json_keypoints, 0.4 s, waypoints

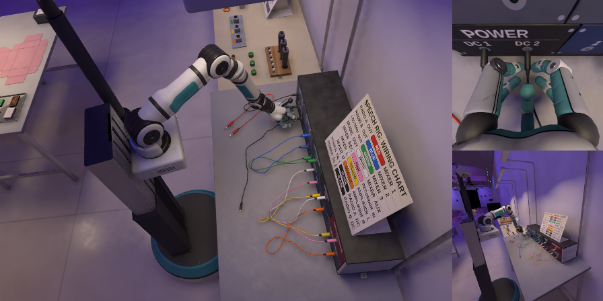R 712 178 888, 66 -12 -75, -70 -47 -54, 29, tips 0 -25 147, 23 -8 147, 13 18 146, 12 -17 93, -21 -6 146. Base. Camera 301 -763 2225, 3 54 -84, 96 -24 -13
{"arm": {"points": [632.9, 193.2, 977.8, 728.9, 189.9, 901.7, 694.2, 166.8, 875.0], "thumb": [0.0, -24.5, 146.9], "index": [22.9, -7.9, 146.6], "middle": [13.1, 18.3, 146.3], "ring": [12.4, -17.2, 93.0], "little": [-21.2, -6.4, 146.1]}, "base": [0.0, 0.0, 0.000]}

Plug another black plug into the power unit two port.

{"arm": {"points": [633.0, 193.2, 977.9, 726.8, 188.5, 900.1, 696.5, 168.4, 876.8], "thumb": [0.0, -24.7, 146.8], "index": [22.7, -7.8, 146.6], "middle": [7.8, 9.8, 143.5], "ring": [11.9, -16.7, 93.0], "little": [-11.6, -3.3, 143.2]}, "base": [0.1, 0.0, 0.000]}
